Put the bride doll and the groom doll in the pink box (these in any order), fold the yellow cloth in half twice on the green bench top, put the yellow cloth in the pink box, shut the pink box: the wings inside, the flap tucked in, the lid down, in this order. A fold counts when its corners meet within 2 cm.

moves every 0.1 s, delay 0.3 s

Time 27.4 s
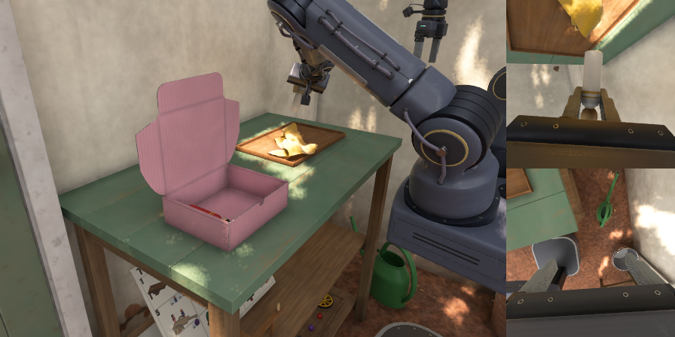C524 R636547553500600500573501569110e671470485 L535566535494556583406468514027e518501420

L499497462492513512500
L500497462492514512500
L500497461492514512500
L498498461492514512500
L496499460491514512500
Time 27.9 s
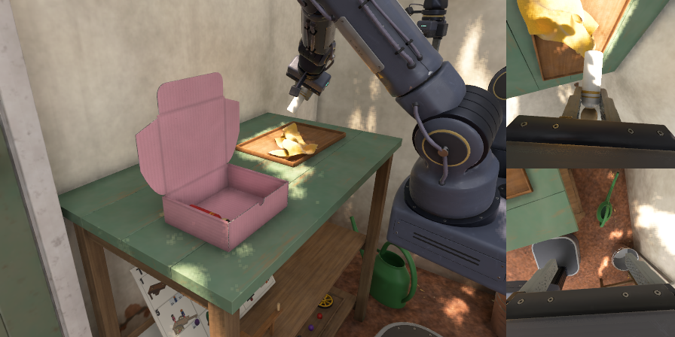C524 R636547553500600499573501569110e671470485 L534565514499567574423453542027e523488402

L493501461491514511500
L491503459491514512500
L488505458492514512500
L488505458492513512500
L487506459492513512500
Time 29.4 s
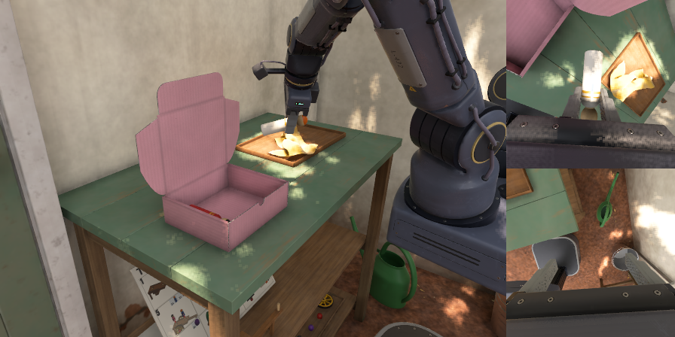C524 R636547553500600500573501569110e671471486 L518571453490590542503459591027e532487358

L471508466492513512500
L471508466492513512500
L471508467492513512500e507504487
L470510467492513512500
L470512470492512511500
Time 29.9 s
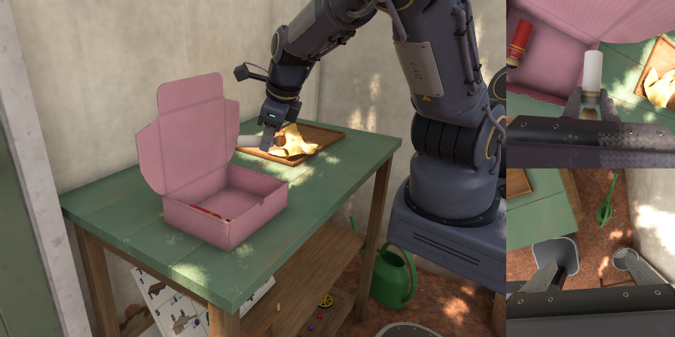C524 R636547553500600500573500569110e671471486 L504575435480593532533476591027e535490348

L472518476493510510500
L475523482495508508500
L481522488497506506500
L487516493498503504500
L494508497
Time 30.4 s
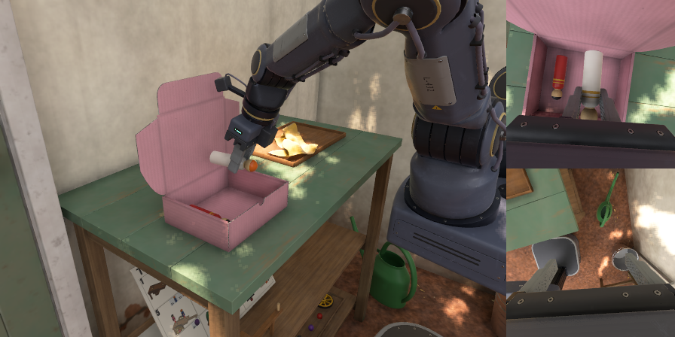C524 R636547553500600500573500569110e671470486 L488583421468591525554496584027e536495342

hold
hold
hold
hold
L501505499
L501511500
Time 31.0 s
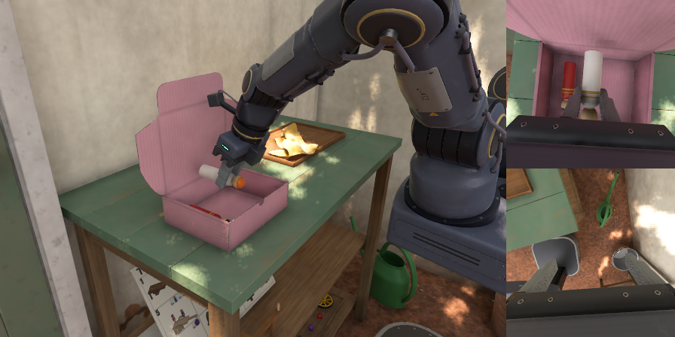C524 R636547553500600500573500569110e671470486 L483589418465591524558500582027e532499341

L500520500
L499527500
L500531500e482524499
L500530501
L501524500
L500515500
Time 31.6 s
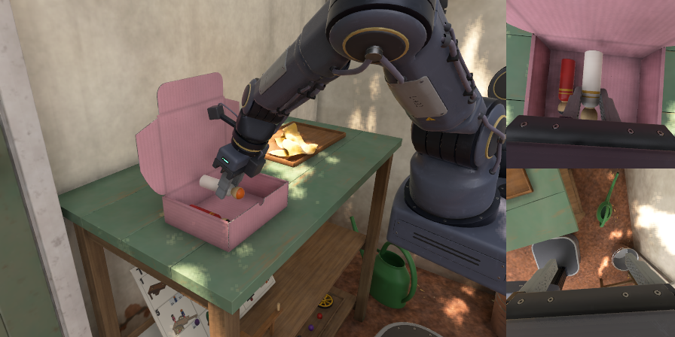C524 R636547553500600500573500569110e671470486 L483597419465591524558500582027e527503342

L501507499
hold
L501500499
hold
hold
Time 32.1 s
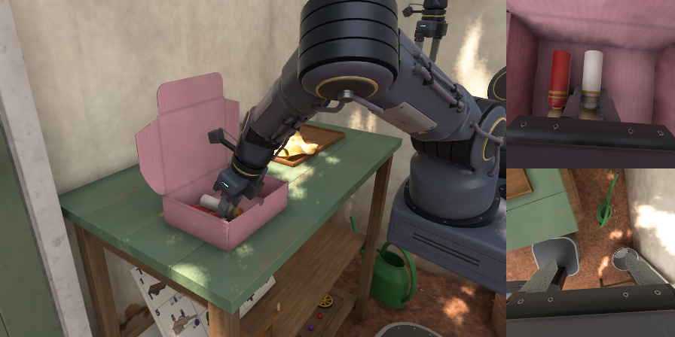C524 R636547553500600500573500569110e671471485 L483608419465591524558500582027e521512341

hold
L501500500500500500514
hold
hold
hold
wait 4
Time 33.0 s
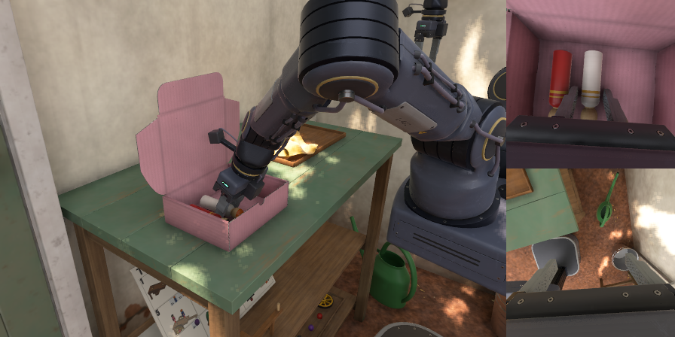C524 R636547553500600500573500569110e671471486 L483608419465591524558500582041e521512341

L501493499
L501484499e508488499
L502469498
R502500499 L504460497e524469500
L509453498500501500500
L515454501501502501500
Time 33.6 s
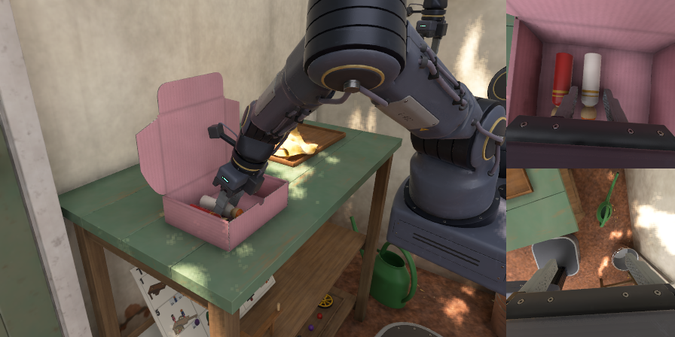C524 R636547553500600500573500569110e671471486 L483604419465591524558500582041e523510341

L523459504501504502500e535472498
L529463508502506502500
L533472517502507502500
L532481527502508502500
L533488537502510501500
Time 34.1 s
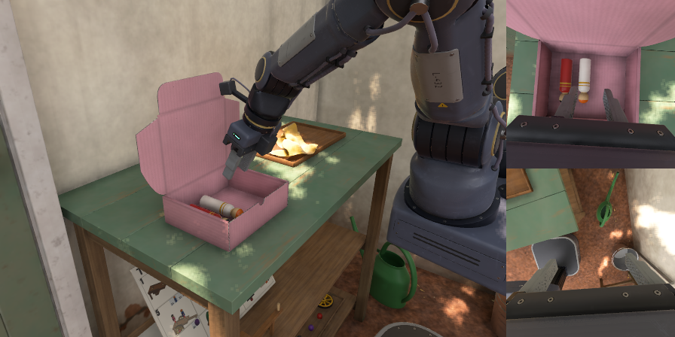C524 R636547553500600500573500569110e671471486 L490581419465590527561500579041e539493342

L532491540502511501500e493489521
L532493541502511501500
L534493541502511501500
L533493540502511501500
L532493539502511502500
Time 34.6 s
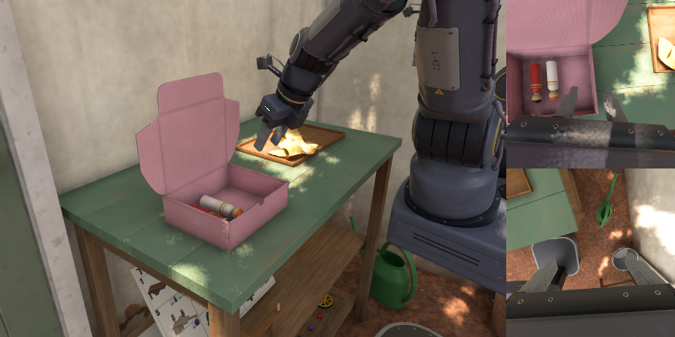C524 R636547553500600500573500569110e671471485 L506573436467588535573500569041e543486346

L531493539503511502500
L530494536502510501500
L523495528502508500500
L515497518501506500500
L507498508
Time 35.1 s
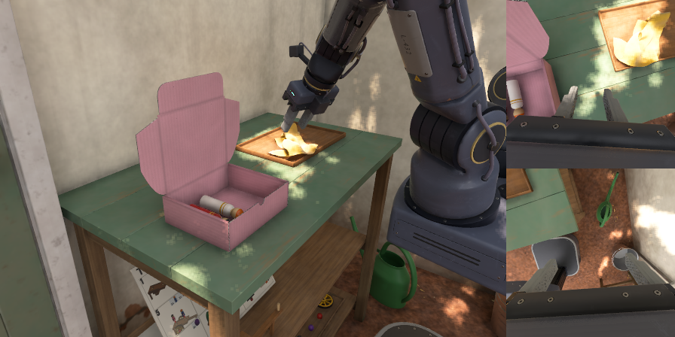C524 R636547553500600500573500569110e671471485 L524570458473585544585500552041e535482364

hold
hold
hold
L500499501501500500500
L499496505503499500500
L495492514507499500500e499500503
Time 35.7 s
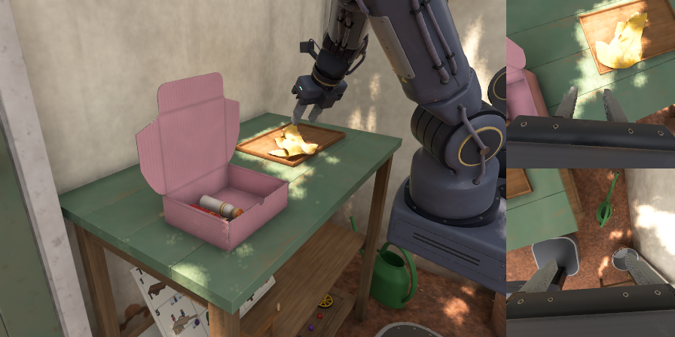C524 R636547553500600500573500569110e671470485 L528569463475585546588500548041e531484367

L491486525511498499500
L487481535516498498500e494503508
L484475542520498496500e493503510
L483470547523499495500e492503512
L483466551524500494500e489504516
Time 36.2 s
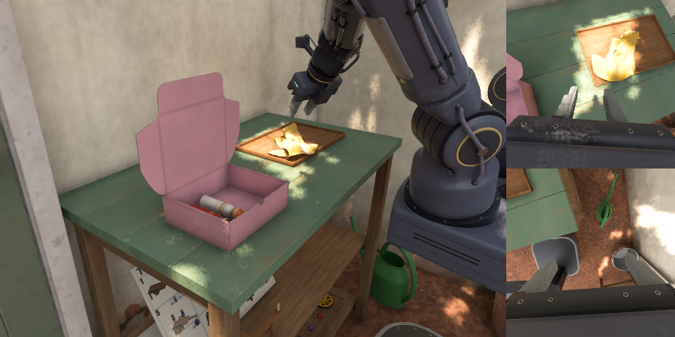C524 R636547553500600500573500569110e671471485 L525565471475579555587493549041e530484368

L486465552524503493500e489505519
L489465552524506492500e489506522
L494469549521510491500e490506525
L500475544517514490500e490506528
L506484538512517490500
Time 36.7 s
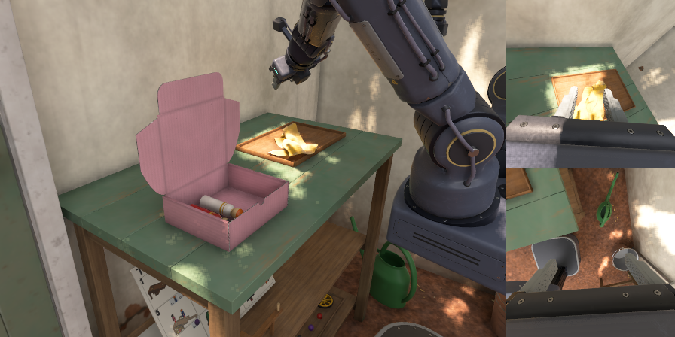C524 R636547553500600500573500569110e671470485 L517550497483554582585466540041e525486376

L513499528504520490500e492507532
L516512520496521491500e495507534
L517524509488521492500
L515533500481519494500e502504536
L509539490476516497500
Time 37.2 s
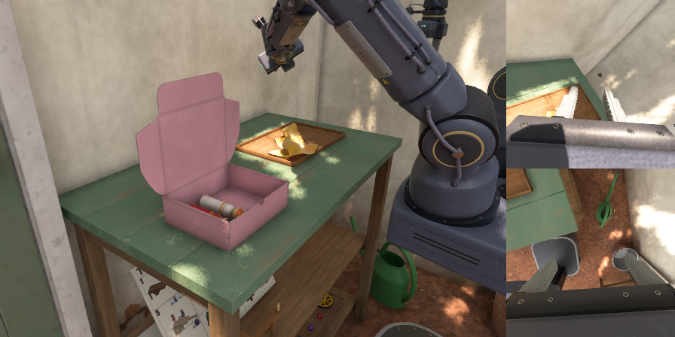C524 R636547553500600500573500569110e671470485 L519543517516537592583445508041e521489390

L502542481471513499500
L495539475468509502500
L489534472468505505500e510502530
L484528470468502507500
L482520470471499508500
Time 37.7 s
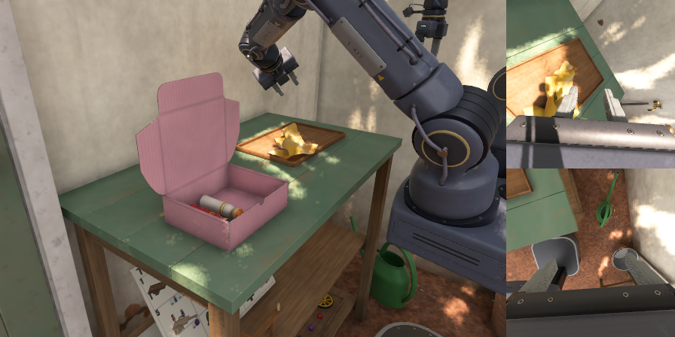C524 R636547553500600500573500569110e671471485 L523562514543566562580441507041e523490408

L482513473475498508500
L484507478481497507500
L488503484486497506500
L492501490492498504500
hold
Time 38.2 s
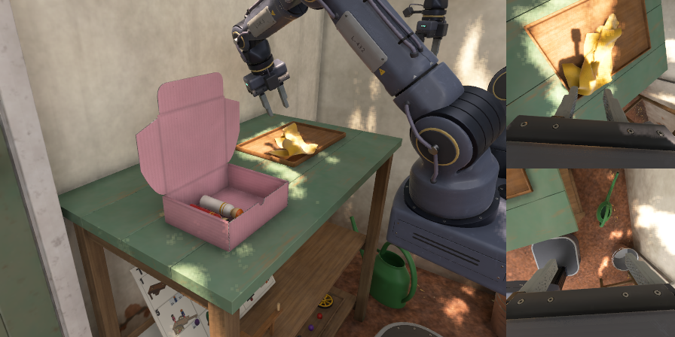C524 R636547553500600500573500569110e671471485 L515573499533592521586461532041e529491421

L499500498499500501500
R500499499
L501499499
R500499499500500500497
R497500496500501501500 L500500499
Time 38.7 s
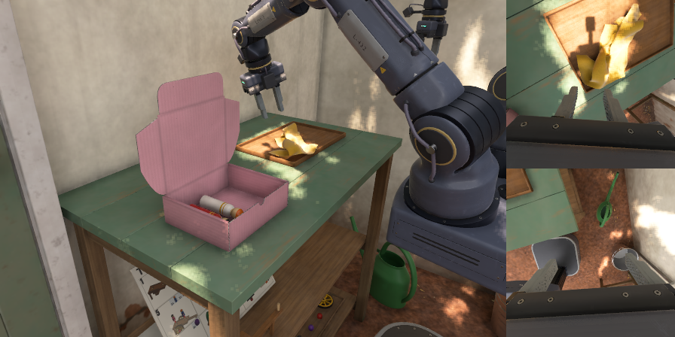C524 R636547553500600500573500569110e672471485 L512574496528595512587469538041e531491424

R493502492500503503489 L500501500500501499500
R485506485499507505500 L499502501
R478509479498510508485 L497504501501502498500
R472511475497513510500 L496506501501503497500
R470512474497514510491 L495508502501504497500
R469512474497514510500 L495509503501505497500
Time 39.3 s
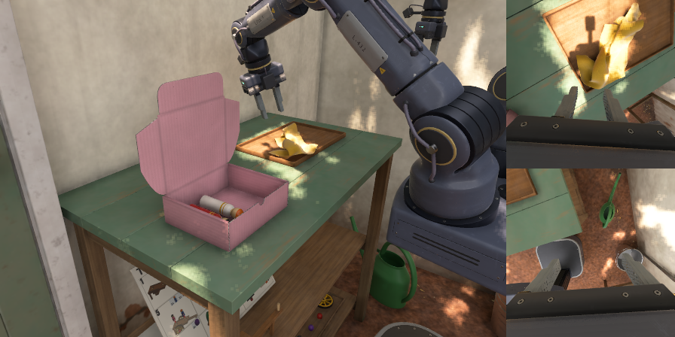C524 R632549550495600499577505564092e672470483 L512575497529595511587469537041e530492425

R469512473497513511492 L493510504501506496500
R470511473497513511500 L492511504501507496500
R469511474497514511492 L492512504502507496500
R469511476497514511500 L492512504502506496500
R468513475497513511494 L493513504501506496500
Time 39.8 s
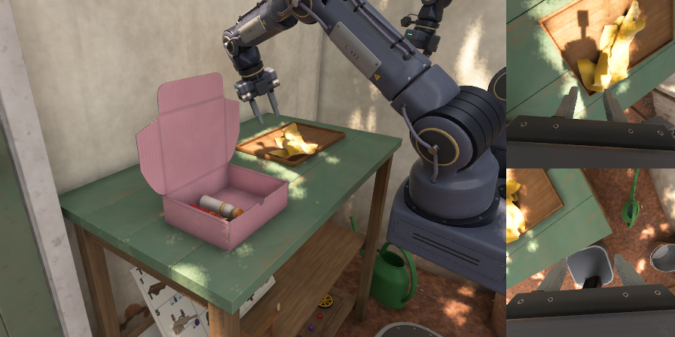C524 R618555538478598497587521545074e674470480 L509579498535593510588463530041e526498428

R466516477497513511500 L493512504501506496500
R464518479497513511495 L493512504501506495500
R462520481497513511500 L493512504501506495500
R463521483497513510495 L493512504501506496500
R462522482497513510500 L493510505501506497500
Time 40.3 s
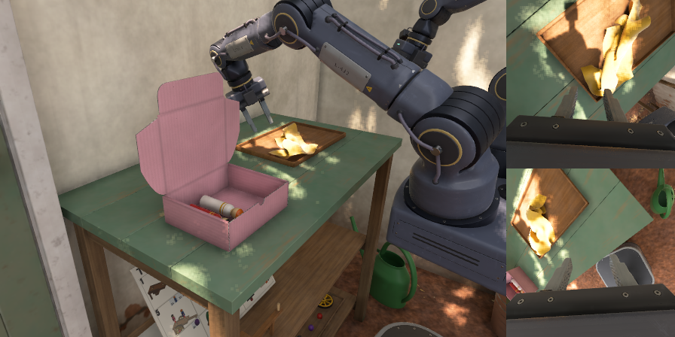C524 R601562526460591500589539522060e674470479 L505585501543590508588456519041e521510434

R463521482498513510496 L494509504501505497503
R464521482498513510500 L496507502501504497500
R466520483498512510500 L497506501501503498500
R473515487498509508500 L498504500501502499500
R481510491499506505500 L499503500500501499496
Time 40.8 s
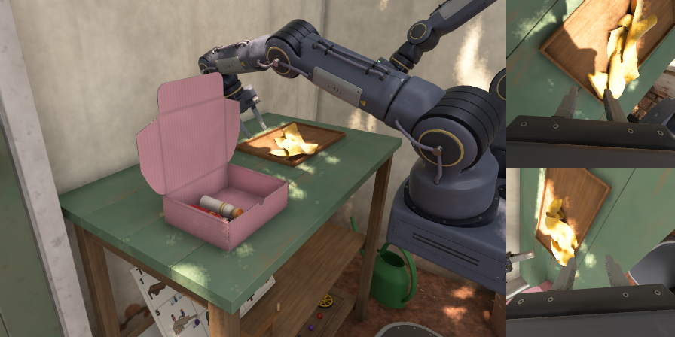C524 R580575516443582508582557496046e662472492 L500592504551586504585449508041e518527441

R491505495500503503500 L500500499
R497502497500501501503
L501499499500501500506
hold
hold
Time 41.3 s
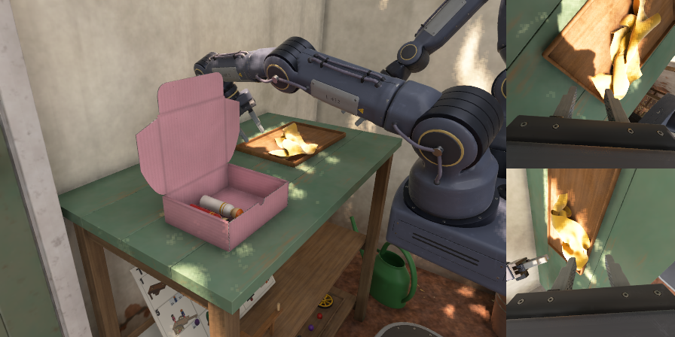C524 R569581511437576513575565485046e653474497 L499594504553585503585447506041e518532443

R501499499500500500495
R501499499
hold
R500499499500500500505
hold
hold
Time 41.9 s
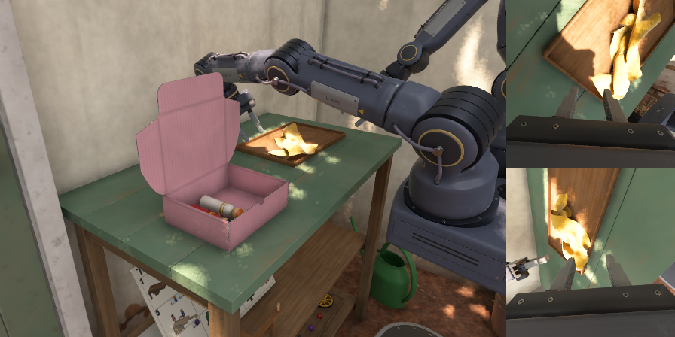C524 R569581511437577513575564484049e653474497 L499594504553585502585447505040e518533444

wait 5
R501499499
hold
hold
R500500498502499499500 L502499498501501501500
R498502498504497498500 L503500498502504502500
R495504497507495496500 L505500498504508504500
R492505497510494494500 L507502499506511505500
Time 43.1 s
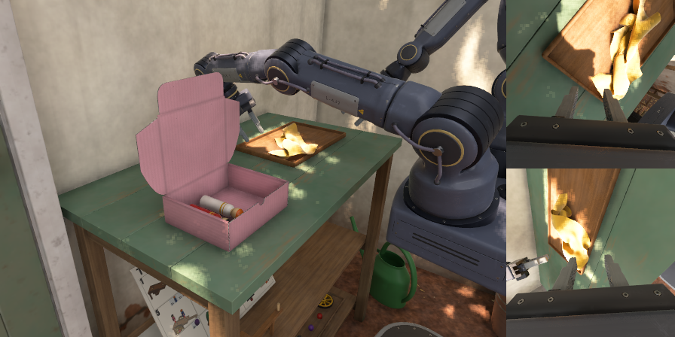C524 R569581511437577513575564485044e653474497 L499594504553585502585447505040e518533444

R490506496512493492500 L507501498507513506500
R490506497513492492503 L507501498507514507500
R490506497513492492500 L508501499507515507500
R490506497513492492500 L509501500507515507500
R489505497513492492496 L508501500507515507500
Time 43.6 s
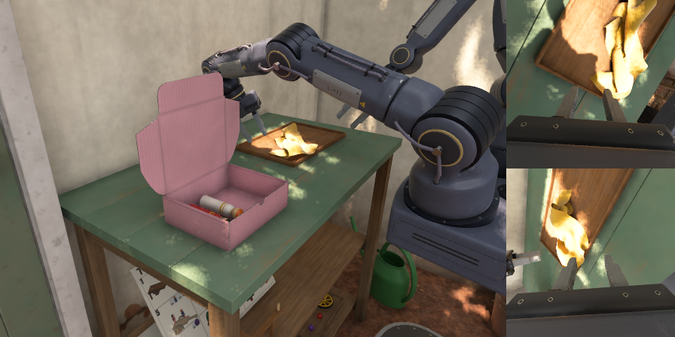C524 R565584510443580519582557502044e642471489 L502595504547588502588454486040e519525441

R489505497513492492494 L508501499507514507504
R490506496513492492500 L508501499507514507500
R490506496513492491504 L508500499507514507500
R490505497513492492500 L508501500507514507500
R490505497513492492500 L509501500507514507497
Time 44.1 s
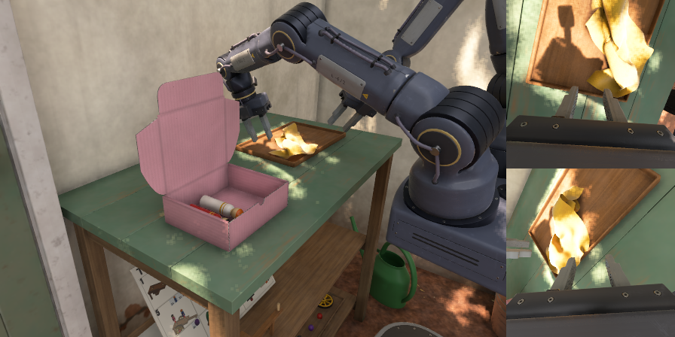C524 R559587508451582530587542526044e624471472 L505596504536593502585468458040e521516438

R490505497513492492500 L508501500507514507500
R489505497513492492500 L508501500507514507500
R490505497513492492503 L508501500507514507500
R490506497512492492500 L508501500506514507500
R490511500510493494500 L508506501505513506500
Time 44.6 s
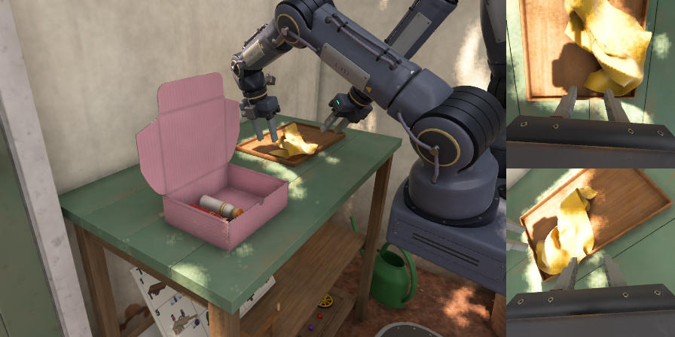C524 R554590507459581542586520546041e610477451 L509597504525597506574485434042e523508435

R491515504508496496500 L506511501504510504500
R493515506504498498496 L503513500503505502500
R496512505502499499500 L502511499502502501500
R499507503 L502506499
R501502501500500500507
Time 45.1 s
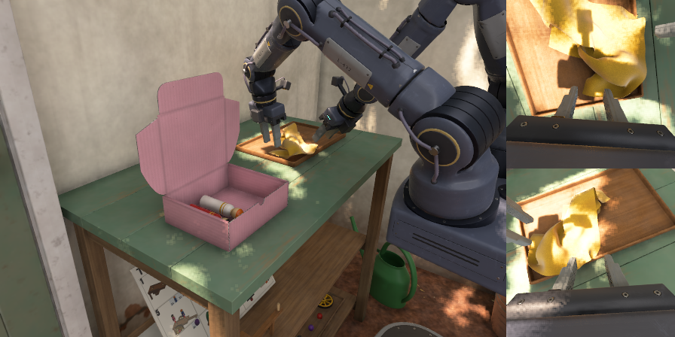C524 R548596508462576552582501558044e597490436 L512601505518598511559499419041e523505433

hold
hold
hold
hold
hold
hold
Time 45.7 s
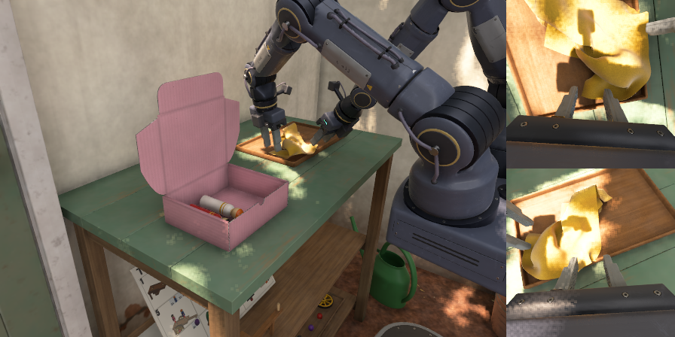C524 R547598508462576552582500558040e595492437 L512603505517598512558500419041e523505433

hold
R501499500 L502499501
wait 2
L501499500
R501499500
hold
R501500500498500499500 L501500500
R501501500497500498500 L501502499
R500503501494500496500 L501504499
R499504501492500495500 L501506499
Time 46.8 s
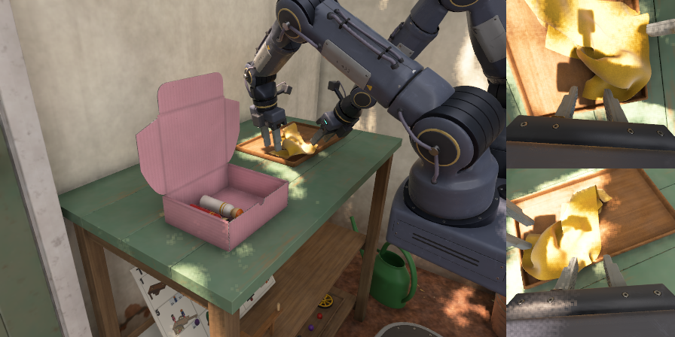C524 R547598509462577552582500558040e596492437 L512603505517598512558500419041e523506433

R499504502492500494500 L500507500
R500505501492500494500 L500508499
R499507502494500495500 L500507499
R499508502496500497500 L501506499
R498507502 L501504500
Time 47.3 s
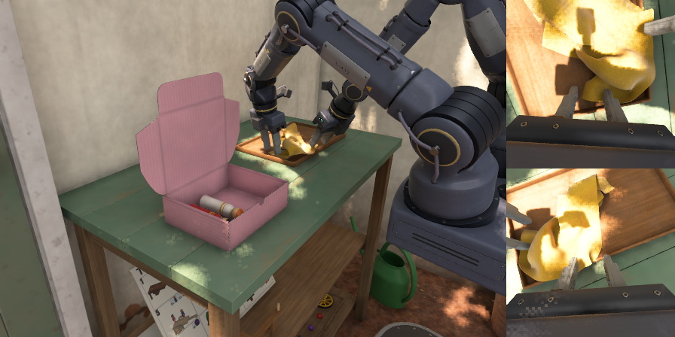C524 R546600509469585543582500558040e596489446 L512606505517598512558500419041e523507434

R499506502 L501505500
hold
R501503501
hold
hold
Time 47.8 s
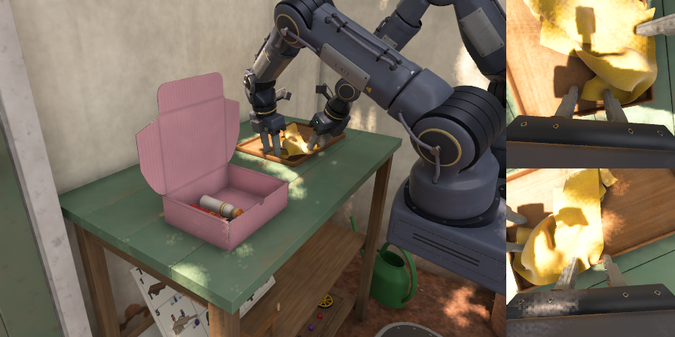C524 R545603510472588539582500558040e594490453 L512607505517598512558500419041e522508434

hold
hold
L502504499499501500500
R502499499499500500495 L502503499497501498495
hold
hold
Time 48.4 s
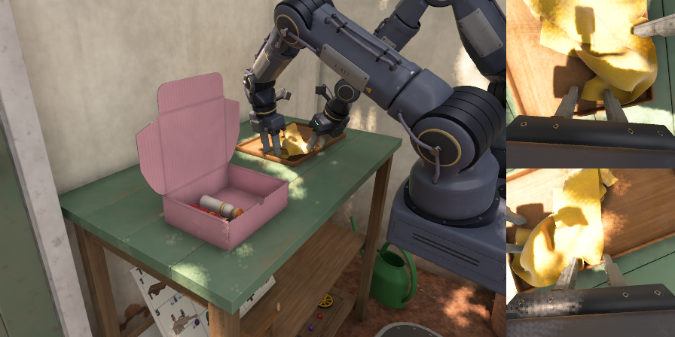C524 R545604511472588539582500558040e593490453 L512607505518598511558499419041e522508434

R502500500500499499505
R502500500500499500497
R502500500500500500493 L502503499499500500494
hold
hold
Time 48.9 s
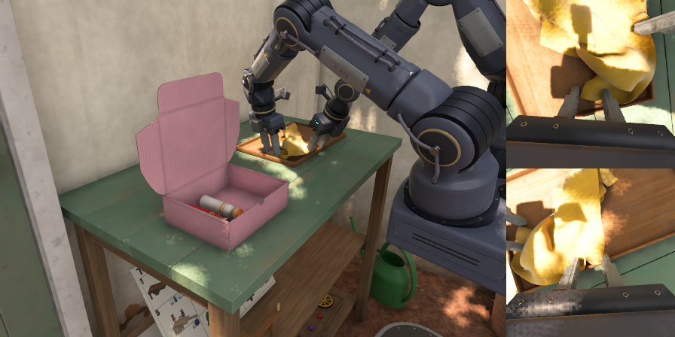C524 R545604511472588538581501558033e594490454 L512607505519598509558497418036e522509435

hold
R501501499500500500496 L502503499500500499495
hold
hold
hold
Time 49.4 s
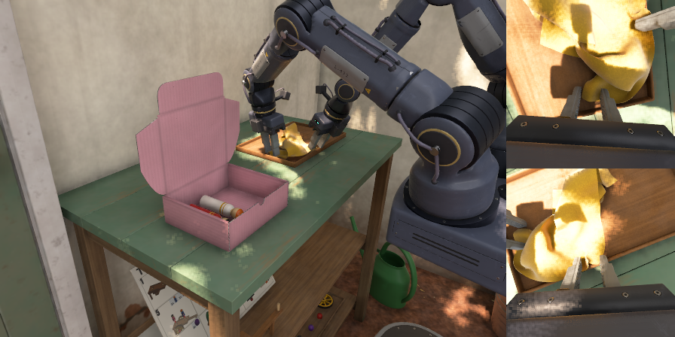C524 R545603511472588538582501558025e594489454 L512607505519598509558496418026e522509435

R502501499500499499494 L501503499499500500494
hold
hold
hold
R503501498499500500495 L501503500501500500495
